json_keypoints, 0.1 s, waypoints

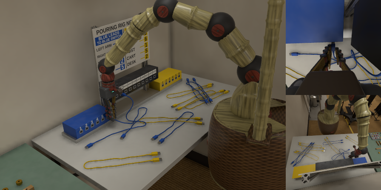R 703 50 67, 0 0 -100, -27 -96 0, 14. Base. Camera -66 1212 864, 40 -80 -44, -90 -42 -6
{"arm": {"points": [703.2, 49.9, 186.9, 707.3, 66.1, 66.9, 698.4, 33.7, 66.9]}, "base": [0.0, 0.0, 0.000]}

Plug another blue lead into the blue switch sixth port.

{"arm": {"points": [704.1, 49.9, 188.2, 707.5, 63.3, 68.2, 700.2, 36.6, 68.2]}, "base": [-0.3, 0.1, 0.000]}
